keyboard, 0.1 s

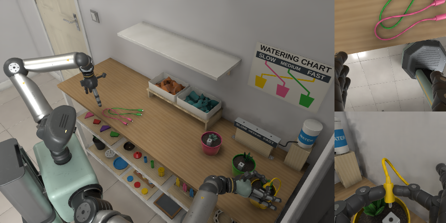R 386 949 575, 99 12 5, 5 0 -100, 9, tips 0 -16 129, 23 78 145, 0 11 130, -23 86 142. L -445 939 1158, 0 100 0, 53 0 -85, 126, tips 0 76 145, 23 -74 147, 0 -74 147, -23 -74 147. Base. Camera 1107, -2 68 74, 100 3 0

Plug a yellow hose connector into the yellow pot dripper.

R> x9
